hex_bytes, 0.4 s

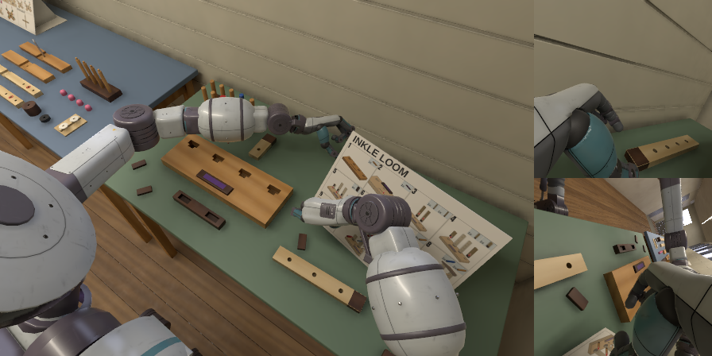R 123 749 414, 9 87 49, -98 -1 21, 25, tips 24 26 133, 25 90 135, 9 55 92. L 247 778 684, 62 60 -51, -74 23 -63, 37, tips 21 -18 153, 21 -98 154, 9 -54 93. Base. Camera 1637, -2 81 59, 100 3 0

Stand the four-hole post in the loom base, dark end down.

800800800800800800C9B800800800800800800800800800851756AE18218D6564AEF800800800800800800800800800800800800
